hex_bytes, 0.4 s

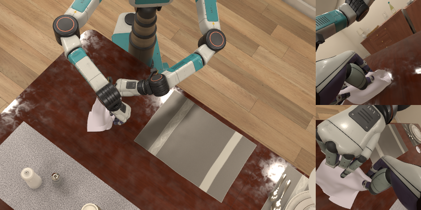R -9 1434 584, -37 93 4, 92 37 -8, 0, tips 15 35 122, 21 52 120, 4 50 124, -13 48 120, -28 50 106. L -6 1430 691, -38 93 3, 92 38 -8, 1, tips 14 -36 122, 21 -52 120, 4 -51 123, -13 -48 119, -28 -75 108. Camera 1557, 11 91 40, 99 -12 0

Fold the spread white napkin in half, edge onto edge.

80394A8C39117F9807FFF8008008008008008008008008008008008008008008008019528BC90080B7FEFFF800800800800800800800800800800800800800800800
